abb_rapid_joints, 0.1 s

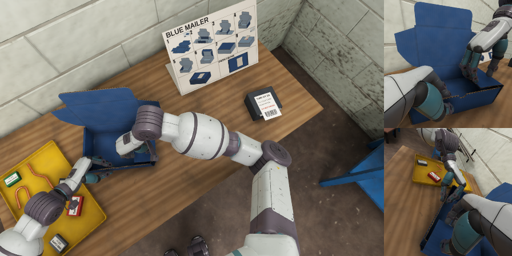R joints 61 36 -42 121 63 -89 -12, 562 -59 107, -5 -14 -99, 31 94 -15, 43, tips 21 29 153, 30 90 155, 6 94 156. L joints 45 56 -45 124 53 -38 45, 563 81 58, -9 -58 -81, -95 31 -11, 0, tips 21 -47 153, 30 -64 155, 5 -64 154. Torso joints 468. Base. Camera 286 -161 978, 30 -13 -94, -41 -91 0
T_ROB_R: MoveAbsJ [60.6,36.1,-41.8,121.3,62.9,-88.5,-11.5], vmax, fine, tool0;
T_ROB_R: g_MoveTo 42.7;
T_ROB_R: Set_thumb [21.1,28.6,153.3];
T_ROB_R: Set_index [29.8,89.6,154.6];
T_ROB_R: Set_middle [6.0,93.8,155.8];
T_ROB_L: MoveAbsJ [45.2,56.1,-44.9,124.4,53.0,-38.4,45.1], vmax, fine, tool0;
T_ROB_L: g_MoveTo 0.0;
T_ROB_L: Set_thumb [21.5,-47.2,152.7];
T_ROB_L: Set_index [29.8,-64.1,154.7];
T_ROB_L: Set_middle [5.1,-64.3,154.3];
Set_torso [467.7];
Set_base [0.0,0.0,0.0];

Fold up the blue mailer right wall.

T_ROB_R: MoveAbsJ [58.9,37.4,-40.5,121.9,63.3,-86.1,-12.8], vmax, fine, tool0;
T_ROB_R: g_MoveTo 48.2;
T_ROB_R: Set_thumb [21.1,24.6,153.3];
T_ROB_R: Set_index [29.8,100.9,154.5];
T_ROB_R: Set_middle [6.1,88.4,152.7];
T_ROB_L: MoveAbsJ [45.1,55.9,-45.2,124.1,52.9,-38.4,44.8], vmax, fine, tool0;
T_ROB_L: Set_thumb [21.7,-75.0,140.8];
T_ROB_L: Set_index [28.6,-43.5,144.9];
T_ROB_L: Set_middle [6.3,-54.4,149.4];
